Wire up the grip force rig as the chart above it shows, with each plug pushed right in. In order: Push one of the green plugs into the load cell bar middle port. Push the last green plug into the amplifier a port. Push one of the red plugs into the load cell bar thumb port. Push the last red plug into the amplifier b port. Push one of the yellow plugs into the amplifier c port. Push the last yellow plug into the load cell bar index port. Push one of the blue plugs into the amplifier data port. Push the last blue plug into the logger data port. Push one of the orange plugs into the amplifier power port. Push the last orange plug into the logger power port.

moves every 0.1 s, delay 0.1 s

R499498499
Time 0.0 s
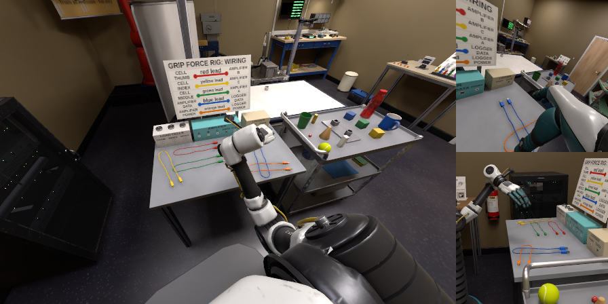C545 R529608374498592540572473564096t515488623i521606624m504606625r487607622l472604602e534629289

Rm500498500
Ri498500500m500481499r500489501l500498501
Ri496500500m500456485r500458494l502476507
Ri495500500m502444462r502436467l506446496
Ri496500500m502457456r503447447l507438468
Rm502480467r502475452l504460454
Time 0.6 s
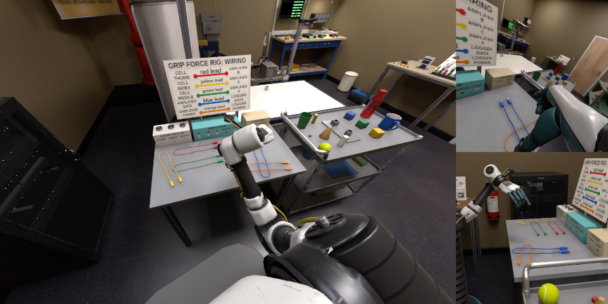C545 R529608374498592540572473564074t515488623i516605624m505548592r489544593l477552599e534629289

Rm501495486l502487464
Rm500499493
Rt500501501i500498501m500500495r500500498l501501494
R500503502499499499500t500512501i500483501
R502510507498498498500i500484501
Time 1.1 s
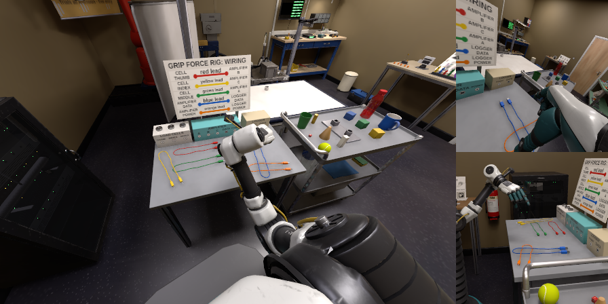C545 R529609374498592540571473565068t515490623i515601625m506543574r490540567l479539561e534629289

R503516513493494496500t500514501i500487500
R503520518487488492500i500489500
R503521520483484488500t500505498i500487500
R502521520483482486500t500509499i500487500
R501520518484482485500t500511500i500488500
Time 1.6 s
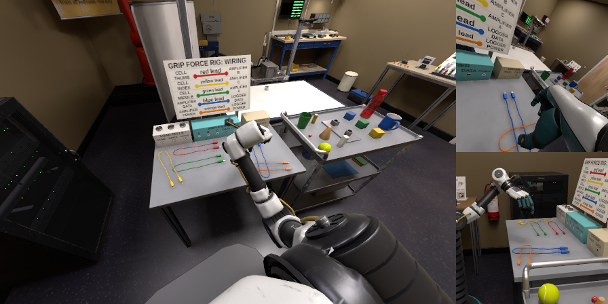C545 R531619382507598519553480582039t515506624i515577625m506543574r490540567l479539560e541626295

R501520518485482484500t500512500i500489500
R501521517486483482500t500511500i500495500
R501521517487482481500t500510500i500495500
R501522516489482481500t500510500
R501522516490482480500t500502500i500494499r500500499l500500499
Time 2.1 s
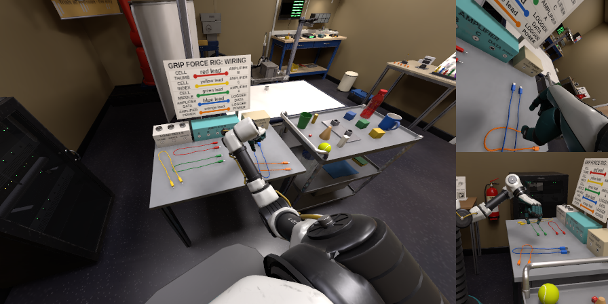C545 R533630391533594501520492598018t515523624i516567626m506543574r490540567l479539560e537623300

R501522516492484480500t501513497i502483495m500500498r500500497l500500498
R501521515494485482500t500503499i500496499m500501500r500500499l500500499
R502520513496489487500t501513497i501490497m500500498r500501498l500500498
R502516511499493492500t499495502i498509503m500500502r500500502l500500501
R502510507t499497502i498508502
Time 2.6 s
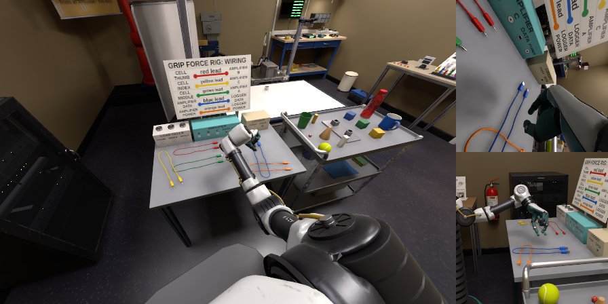C545 R535641398557582501498500600002t516533622i516556623m506544573r490540564l478540558e532623301

R501504502500499499500t499494502r500500502
hold
Ri500502500
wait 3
R499497498
R499496498
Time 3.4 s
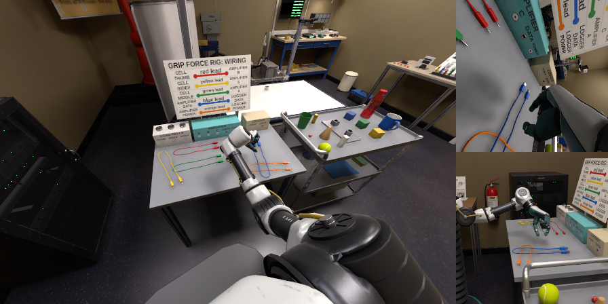C545 R536642399557582502497500600013t515527624i515566625m506544575r490540566l478540560e532623302

hold
hold
hold
B500500501
B502496508
B506489522
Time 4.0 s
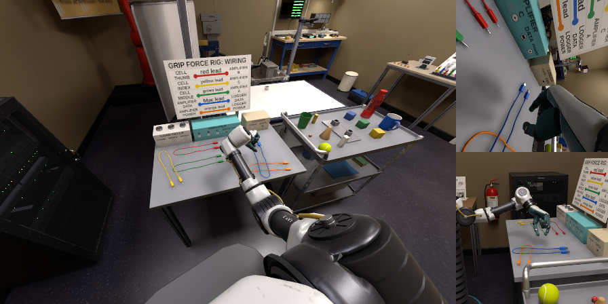C545 R536642399557582502497500600013t515527624i515566625m506544575r490540566l478540560e532623302

B510482538
R501501502500500500500 B513476551
B516471562
B518468569
B519468572
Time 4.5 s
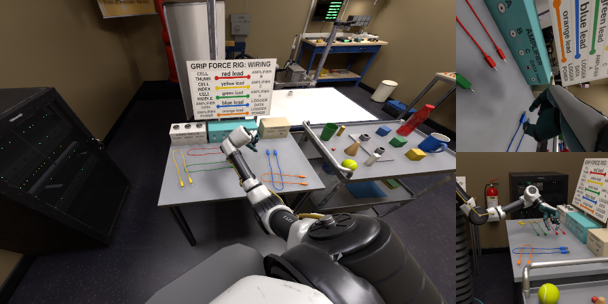C545 R536642399557582502497500600013t515527624i515566625m506544575r490540566l478540560e532623302

B519468571
B518470566
B515474556
B511480544
B507486530
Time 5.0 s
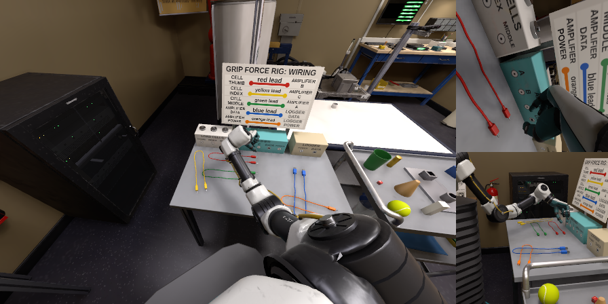C545 R535642398557582502497500600013t515527624i515566625m506544575r490540566l478540560e531623300

B503494513
hold
hold
hold
hold
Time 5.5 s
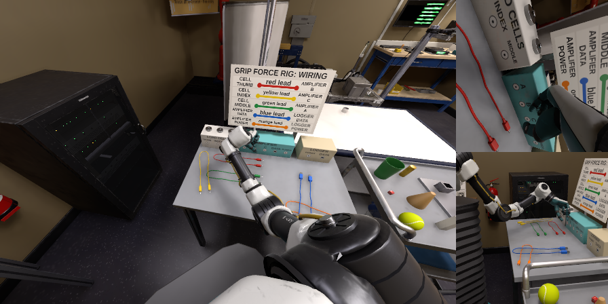C545 R535641399557582502497500600012t515527624i515566625m506544575r490540566l478540560e532623302

R504506499500501500500
R508512496500503500500
R512520494500506500500
R515526495500509500500
R514527496499509500500
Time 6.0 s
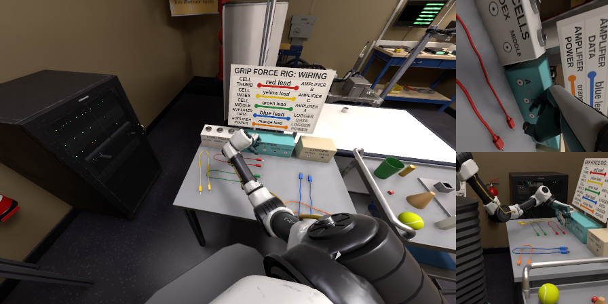C545 R539649398557582498504500600012t515527624i515566625m506543574r490540566l478540560e534624300

R512525496499508500500
R509520496500506500500
R506517497
R503512498
R502508498
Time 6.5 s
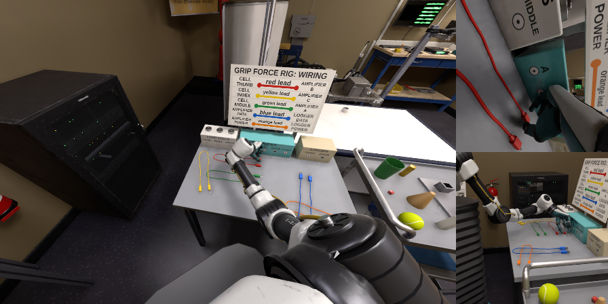C545 R544659396557582493512500599012t514527624i515565625m506543575r490540566l478540560e535624299

hold
R501505498t502500500
Ri500502501
hold
Rt503500500
R501500499
R500490500i500503501
R496480501t503501500
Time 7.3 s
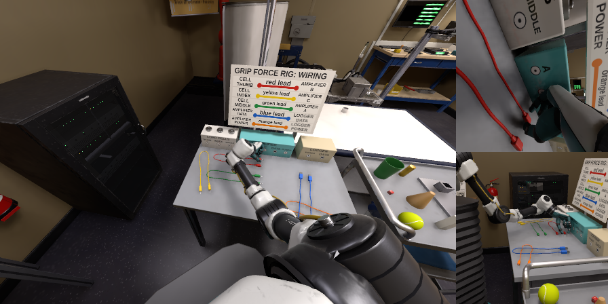C545 R544659397557582493512500599013t515527624i515566626m506543575r490540566l478540560e536624299

R490474502t501501500i500501500
R485475502t499500500
R484481503
R487488502
R493493501
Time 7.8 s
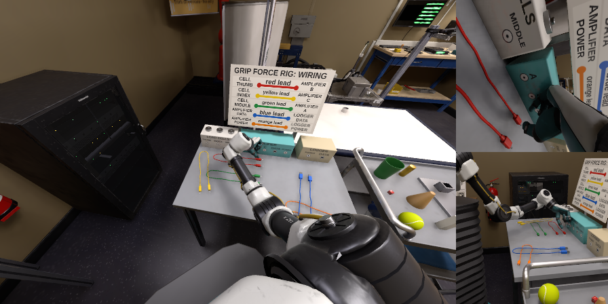C545 R539650397557582493512500599012t515527624i515566626m506543574r490540566l478540560e531623302

hold
R499497500i499502499
hold
R500498500
R505502499500499500500
R511508499500497500500i499505501
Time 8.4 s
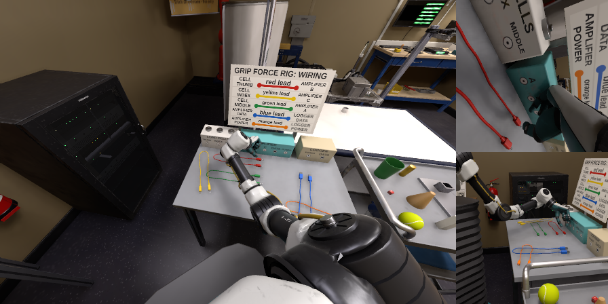C545 R538650397557582494511500599012t515527624i515564624m506543575r490540566l478540560e532623302

R516515497500495500500
R515517497500495500500
R511517498499496500500i499504501
R506515498
R503511499500499500500
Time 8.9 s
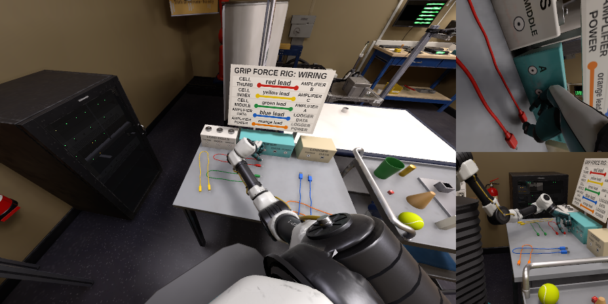C545 R544659396557582497504500600014t515527624i514568626m506543575r490540566l478540560e538625298

R502508499i500501500
Ri500499499
hold
hold
Rt502500500i500499500
Rt502505499i501495499m500500499r500500499l501500499
